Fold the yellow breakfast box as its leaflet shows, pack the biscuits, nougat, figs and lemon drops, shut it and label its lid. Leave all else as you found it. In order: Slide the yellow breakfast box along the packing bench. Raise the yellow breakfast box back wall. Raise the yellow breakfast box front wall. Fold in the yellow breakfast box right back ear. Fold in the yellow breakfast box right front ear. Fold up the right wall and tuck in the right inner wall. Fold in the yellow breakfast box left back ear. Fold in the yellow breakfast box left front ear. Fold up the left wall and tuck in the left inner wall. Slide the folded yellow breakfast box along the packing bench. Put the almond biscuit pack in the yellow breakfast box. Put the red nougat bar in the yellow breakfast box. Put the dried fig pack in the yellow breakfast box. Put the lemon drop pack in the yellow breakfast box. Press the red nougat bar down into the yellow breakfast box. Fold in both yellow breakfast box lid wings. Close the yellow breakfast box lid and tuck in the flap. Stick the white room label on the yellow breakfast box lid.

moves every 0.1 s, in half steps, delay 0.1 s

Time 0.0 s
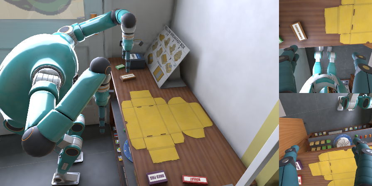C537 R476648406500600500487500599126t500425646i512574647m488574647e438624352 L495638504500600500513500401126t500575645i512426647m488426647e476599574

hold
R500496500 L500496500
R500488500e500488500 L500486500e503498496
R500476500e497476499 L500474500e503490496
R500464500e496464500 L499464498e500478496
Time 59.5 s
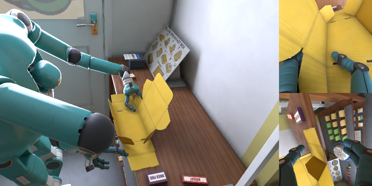C537 R490685378575565512434576499092t500441646i512549647m488550647e484590333 L515684463539545420408530473033t500523643i512473647m488474646e421638510

R499592498493498488500t500508500i500495500m500489500e459610482
R505562497499500496500t500509500i500495500m500496500e474558487
R504524501t500510500i500496500m500496500e490520498
Rt500510500
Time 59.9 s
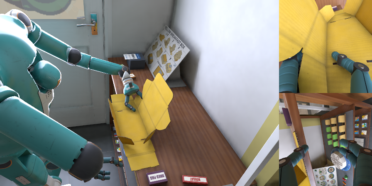C537 R489700377581559508442581494073t500451646i512541647m488541647e477614331 L515684463539545420408530473033t500523643i512473647m488474646e421638510

Rt500499500i500499500
R502502499t500505499i500493499m500492499
Ri500499500m500499500
Rt500504500
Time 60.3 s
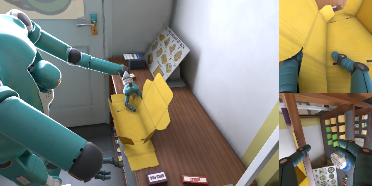C537 R489700377581559508442581494062t500456646i512536646m488536647e477614331 L515684463539545420408530473033t500523643i512473647m488474646e421638510

R502502499t500503500i500503500
Ri500502500
hold
hold
R527500509
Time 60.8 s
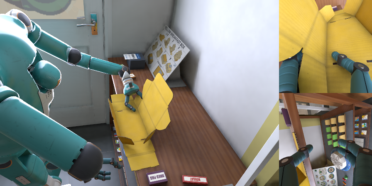C537 R489700377580559508442581494060t500461645i512538646m488538647e477614331 L515684463539545420408530473033t500523643i512473647m488474646e421638510

R549498516500498500500
R555492518
R548484516500496502500
R531462510500490502500
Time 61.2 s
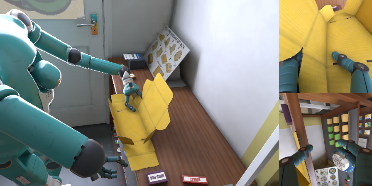C537 R497699380581559509442581494060t500461645i512538646m488538647e478611331 L515684463539545420408530473033t500523643i512473647m488474646e421638510

R513440505500486500500
R508434510500480500500
R508438518500476500500t500498500e500444465
R505440530500474500500e499450471
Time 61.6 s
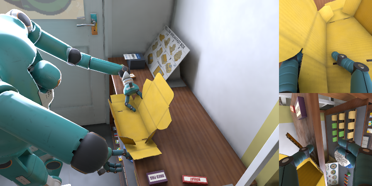C537 R501688382579559517442581487058t500463645i512538646m488538647e481599327 L515684463539545420409530473033t500523643i512472647m488474646e421638510

R499442539500474500500t500497500
R492452548500478500500
R487462550500482500500t500496500
R478480548500488500500
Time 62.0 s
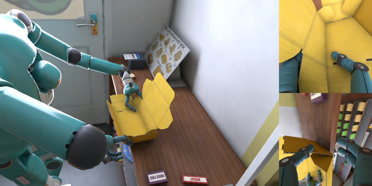C537 R501675390575559532446581477059t500462645i512538646m488538647e481589324 L515684463539545420409530472032t500523643i512472647m488474646e420638510

R475496543
R475504541
R482504539
R492502523t500501501
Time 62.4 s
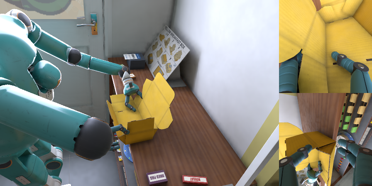C537 R496673400573559536447581474062t500458645i512538646m488538647e484590331 L515684463539545420409530472032t500523643i512472647m488474646e420638510

hold
R501502504t500502501
Rt500502500
R501502502
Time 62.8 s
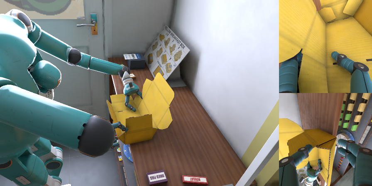C537 R494673402573558535447581474062t500459646i512538646m488538647e484592333 L515684463539545420409530473032t500523643i512472647m488474646e421638510

Rt500502499
Rt500502499
Rt500503499
hold
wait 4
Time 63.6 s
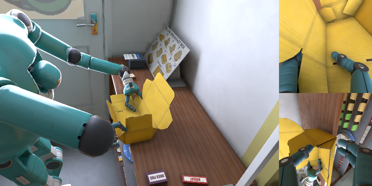C537 R494672402573558536448581474060t500461645i512538646m488538647e484592333 L515684463539545420409530473032t500523643i512472647m488474646e421638510

hold
Rt500503500
hold
Rt500503501
hold
hold
R502504500498498501500t500502500
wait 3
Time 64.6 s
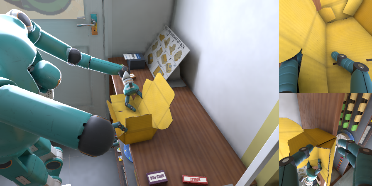C537 R494672402573559536448581474060t500461646i512538646m488538647e484592333 L515684463539545420409530473032t500523643i512472647m488474646e421638510

Rt500502499
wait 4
R515502506500496500500e501488502 L495528505511502490500
R527502509500494500500e502480500 L493524504513504481500
R531502510500494502500 L493524504513504474500
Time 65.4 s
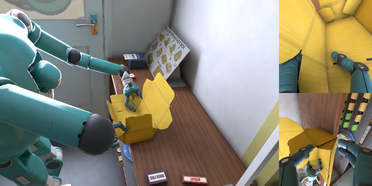C537 R496672403572558537448581473058t500463645i512538646m488538647e484591333 L515684463540545420410534474033t500522643i512471647m488474646e420638510

R531502510500492502500t500499500 L495524505513506474500
R530502514500488500500 L495522505515506473500
R530502514498488500500t500498501 L494520500515506475500
R520502509498492500500t500497501 L496522501513504483500
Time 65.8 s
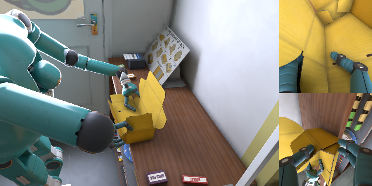C537 R501672404570558542450581470058t500463645i512538646m488539647e484587332 L514683463545541421416550479031t500520642i512469648m488474646e416641510

R513504507m500498500
R507504506
Rt500498501
Rt500498501
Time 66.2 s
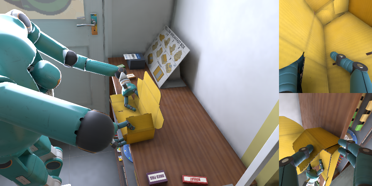C537 R503672405569558543451581469059t500462645i512538646m488539647e484586331 L514683463546541421418554481031t500520642i512469647m488474646e415642510

Rt500498501e495518480
Re484538457
Rt500498500m500498499e477548451
Re475548452
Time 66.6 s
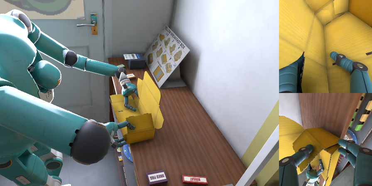C537 R503672405569559543451581469060t500461646i512538646m488539647e482590327 L514683463546541421418554481031t500520642i512469647m488474646e415642510

Rt500498500m500497500e472550456
Re469550459
Re467550465
Re467552467
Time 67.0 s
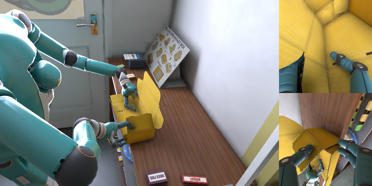C537 R503672405569559543450581468061t500461646i512538646m488539646e476600317 L514683463546541421418554481031t500520642i512469647m488474646e415642510

Re464552470
Re463552474
R505502505500498500500m500497500e460554478
Rt500499500e459554482
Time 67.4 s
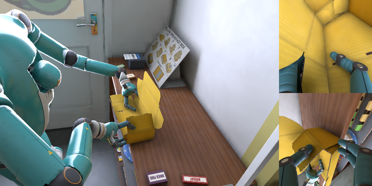C537 R503672405569559543450581468061t500460646i512538646m488539647e468611311 L514683463546541421418554481031t500520642i512469647m488474646e415642510

R505502505500496500500e461548484
R505500505500484500500e480512483
R506498508498472501500t500499500m500496500
R508496508498466501500
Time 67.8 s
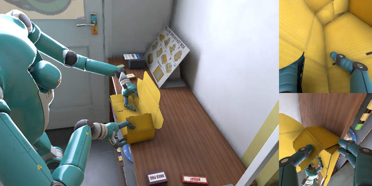C537 R503672405565559548453581464061t500460645i512538646m488539647e461619306 L514683463546541421418554481031t500519642i512469647m488474646e415642511

R508494508498464501500
R508494508498462501500
R508494508497462503500t500501500
R508496508495466505500m500495499
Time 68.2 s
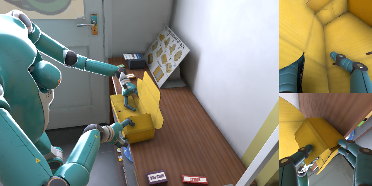C537 R504671407549561562463579452062t500459645i512538646m488540647e464608303 L514683463546541421418554481031t500519642i512469647m488474646e415642511

R510498509490472506500t500503500i500498500m500496499
R512504511481484512500t500506499i500495499m500494499
R511508513471494516500i500495500
R513512514469498517500t500505500i500495500
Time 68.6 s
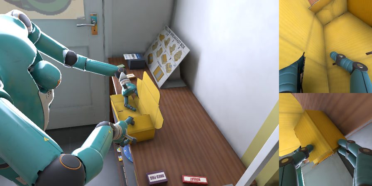C537 R504671409534570563466571438059t500462645i512538646m488539646e472594307 L514683463546541421418555481030t500519642i512470647m488474646e415642511

R513516514467500516500t500503500
R512520511467500517500t500500501i500497500m500497500
R512524511467500518500
R514526512467502518500t500497501i500499500m500499501
